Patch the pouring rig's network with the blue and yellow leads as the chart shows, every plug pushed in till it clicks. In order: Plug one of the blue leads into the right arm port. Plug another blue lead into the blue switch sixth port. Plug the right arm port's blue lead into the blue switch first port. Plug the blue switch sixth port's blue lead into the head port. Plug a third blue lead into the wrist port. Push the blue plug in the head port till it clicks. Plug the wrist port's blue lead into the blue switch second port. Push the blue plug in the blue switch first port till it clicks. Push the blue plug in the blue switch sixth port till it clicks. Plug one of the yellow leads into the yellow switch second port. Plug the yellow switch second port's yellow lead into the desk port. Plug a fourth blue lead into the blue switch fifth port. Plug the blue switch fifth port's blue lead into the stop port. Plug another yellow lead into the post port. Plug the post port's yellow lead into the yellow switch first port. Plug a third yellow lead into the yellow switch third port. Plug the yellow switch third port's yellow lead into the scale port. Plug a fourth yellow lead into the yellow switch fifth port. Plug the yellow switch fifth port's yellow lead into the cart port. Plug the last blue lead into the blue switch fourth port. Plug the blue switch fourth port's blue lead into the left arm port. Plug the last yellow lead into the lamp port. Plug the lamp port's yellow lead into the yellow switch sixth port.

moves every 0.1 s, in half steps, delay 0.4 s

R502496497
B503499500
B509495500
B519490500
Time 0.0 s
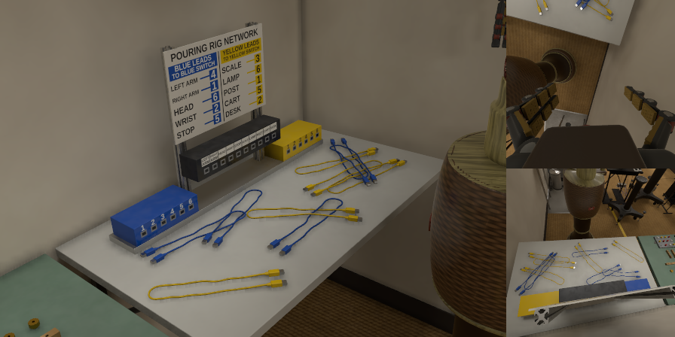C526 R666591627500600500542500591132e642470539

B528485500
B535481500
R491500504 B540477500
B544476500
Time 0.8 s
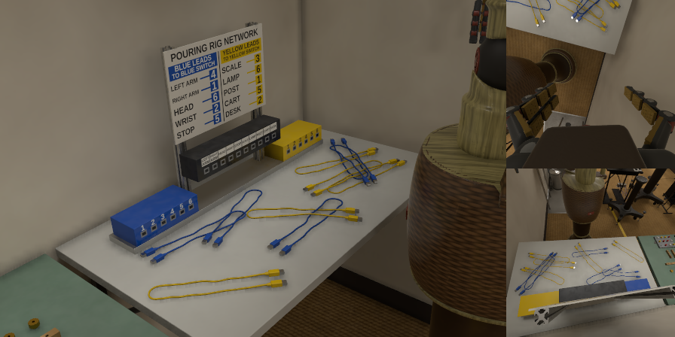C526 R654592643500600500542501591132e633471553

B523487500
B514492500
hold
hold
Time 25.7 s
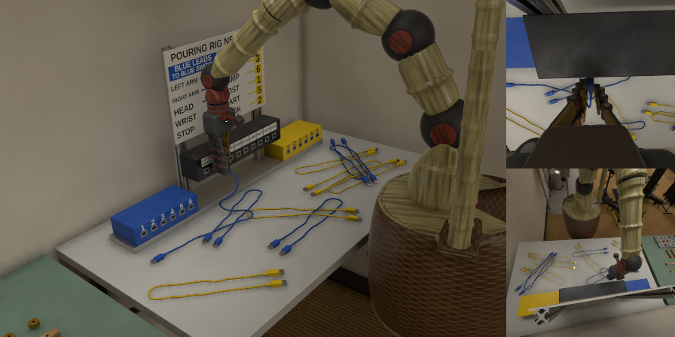C526 R467673620500600500564500577014e540540577

R499498501
hold
hold
R503498500
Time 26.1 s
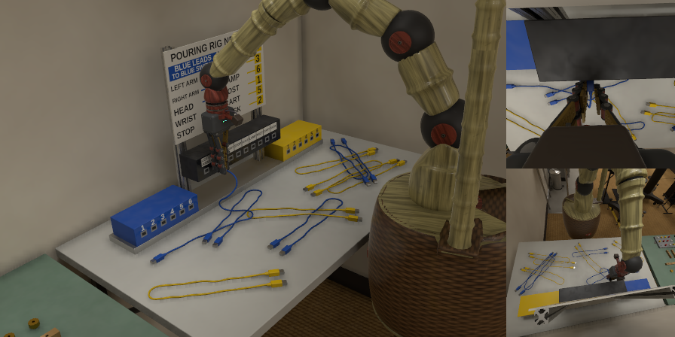C526 R466673620500600500564500577014e539541578

R504498499
hold
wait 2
R506498497
hold
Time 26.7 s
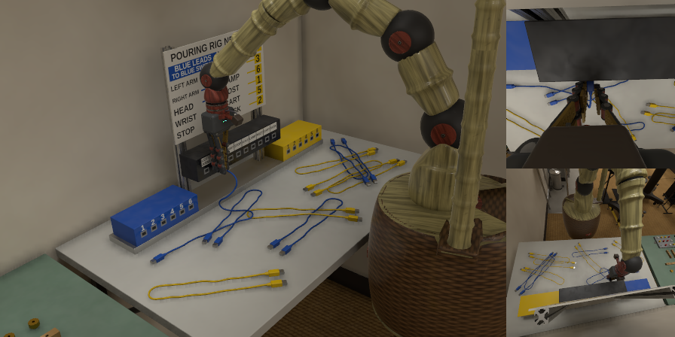C526 R466673620500600500564500577014e540541578

R506498497
hold
hold
hold
hold
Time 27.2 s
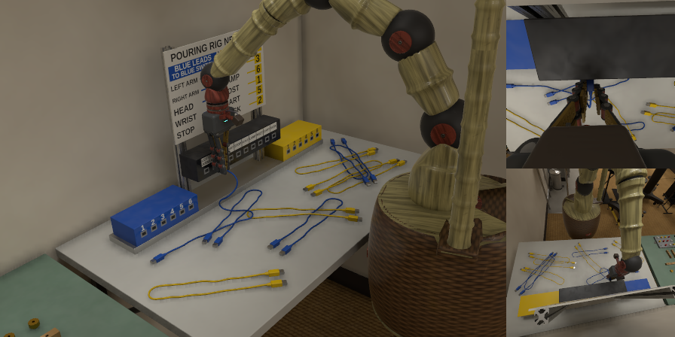C526 R467673620500600500564500577014e540540578

hold
R501496501
R500496503
R498496504
hold
R499498501
hold
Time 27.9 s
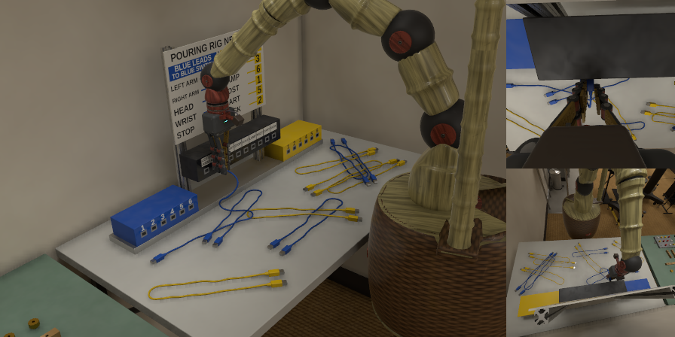C526 R467673620500600500564500577014e540540578

hold
R501498501
hold
R500498503
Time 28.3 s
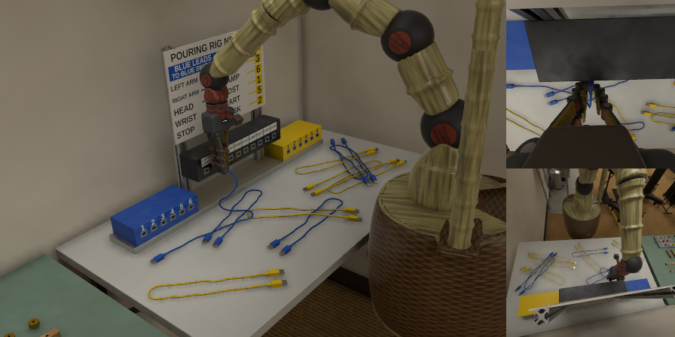C526 R466673621500600500564500577014e540541578

R498498504
R498498504
R498498504
hold
R500498503
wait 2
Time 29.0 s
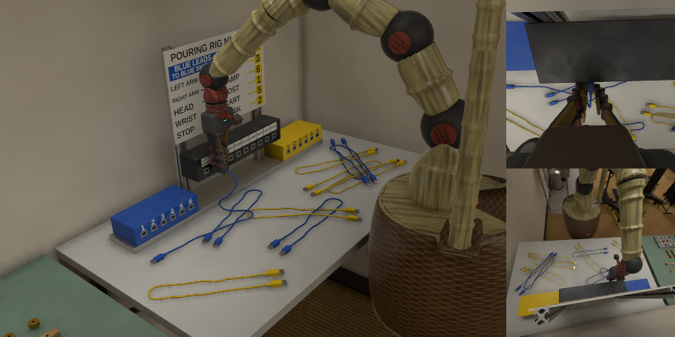C526 R466673621500600500564500577014e539541578

R499498501
R497498503
R494498506
R493498507
R493498510
R491498511
R493498510
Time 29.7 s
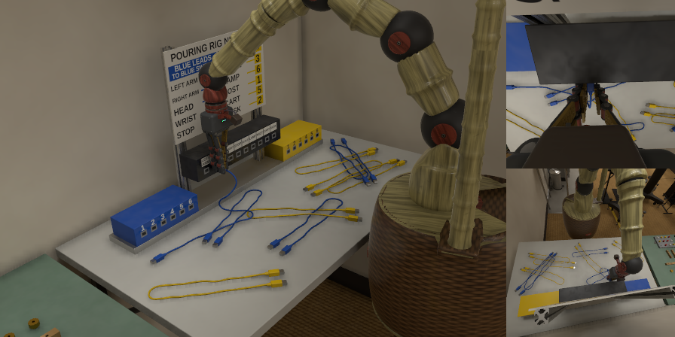C526 R466673621500600500564500577014e539541578

R494498506
hold
hold
R491500508
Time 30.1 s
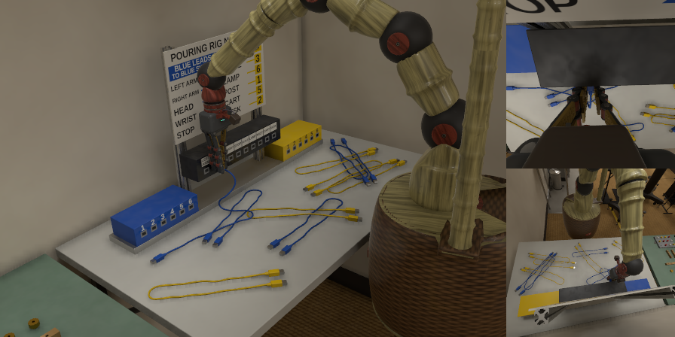C526 R465673622500600500564500577014e538542579

R490500510
R487500512
R485500514
hold
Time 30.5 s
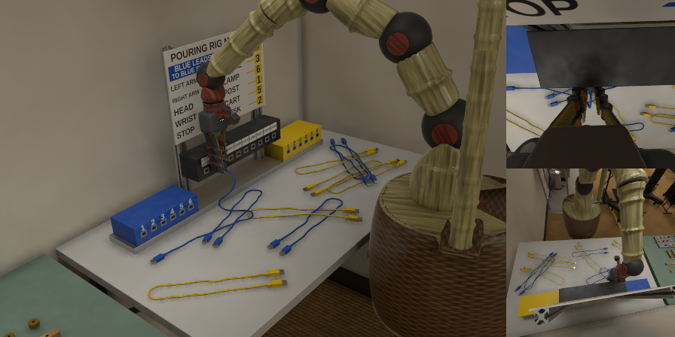C526 R464673622501600500564500577014e538543579

hold
hold
R488498511
R491498508
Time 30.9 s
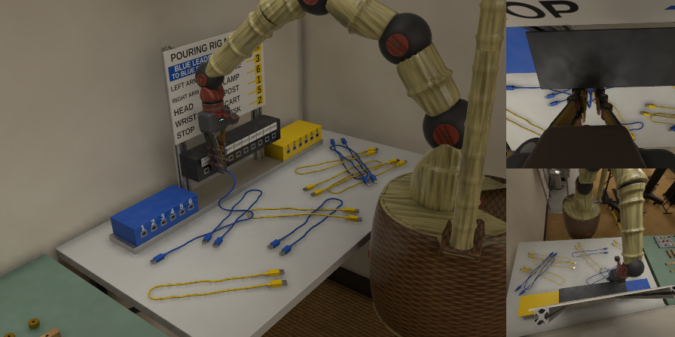C526 R464673622502600499564500577014e537544580

R497498506
R501498501
R506498497
R509496495
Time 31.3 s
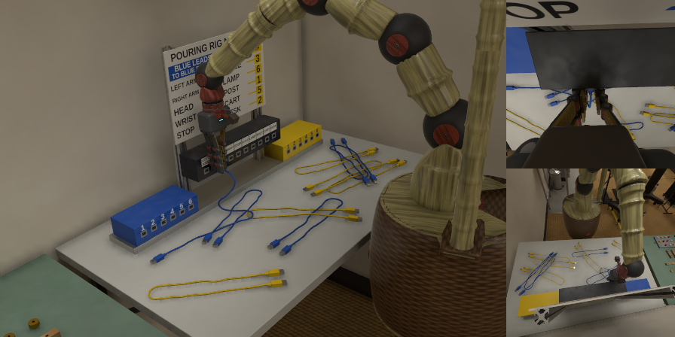C526 R464673622502600499564500577014e536544580

R510496493
R512496492
hold
R512496492
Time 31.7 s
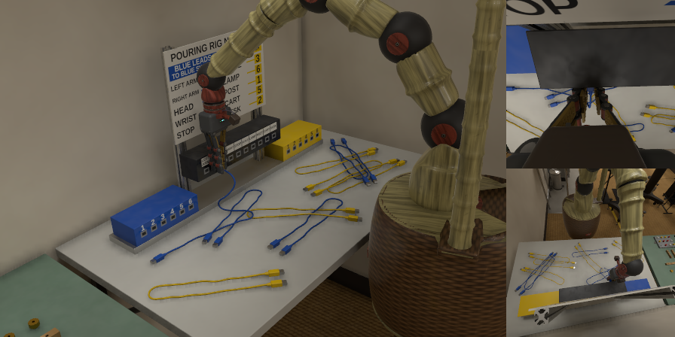C526 R464673622500600500564500577014e538543579

hold
hold
hold
R507496496500500500500
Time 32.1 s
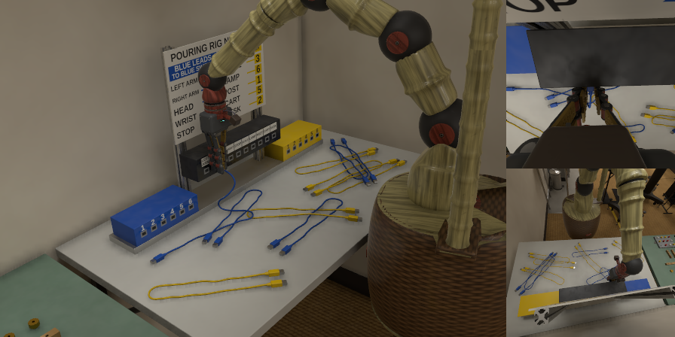C526 R465673622499600500564500577014e539541578

R504496499
R500496503
R494496506501502501500
R491496508
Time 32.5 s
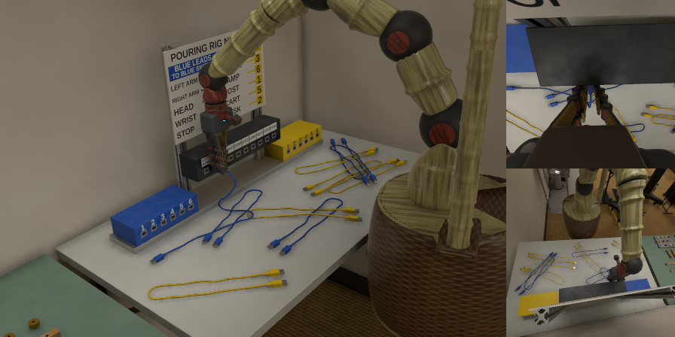C526 R465673622499600500564500577014e539541578

R487496512503500503500
R483498517
R483498517503500506500
R481498518
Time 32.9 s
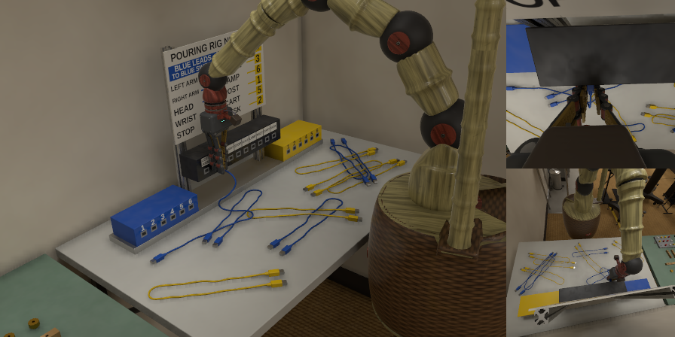C526 R465673622499600500565500576014e539541578

R481498521
R481498521506500506500
hold
hold
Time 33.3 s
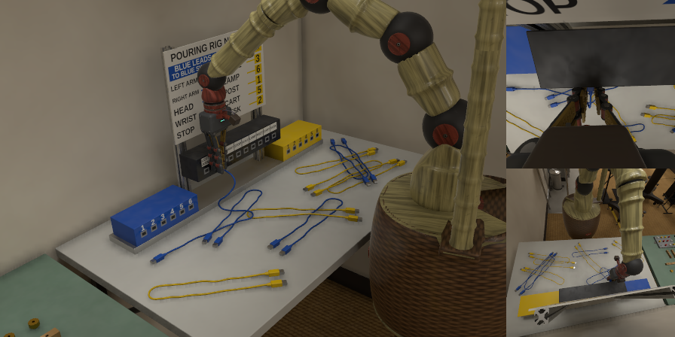C526 R464673622499600500564500576014e538543579

R487496515503500506500
R493496510503500503500
R498496504
R503496500501502501514
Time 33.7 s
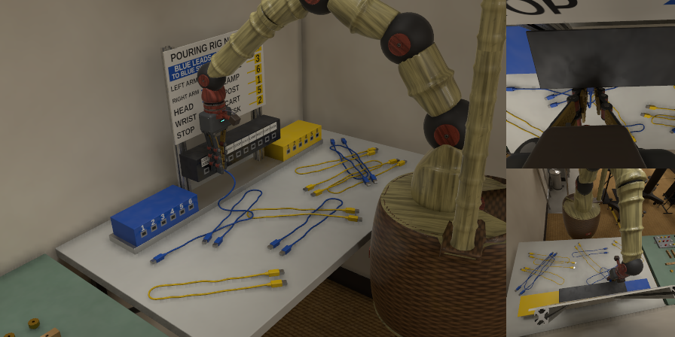C526 R464673622500600500564500577014e537544580

R504496499500500503507
R506496500501500501500
hold
hold
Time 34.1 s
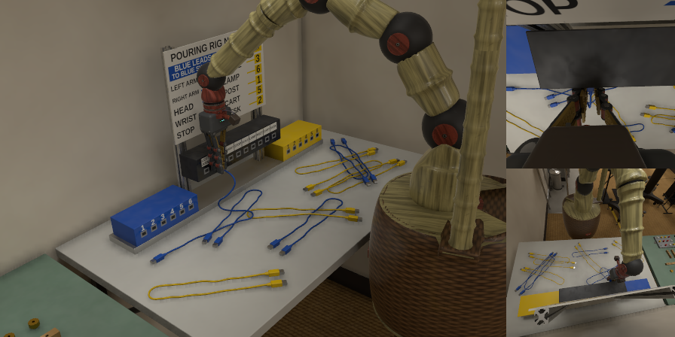C526 R464673622500600500564500577014e537543579

hold
hold
hold
hold
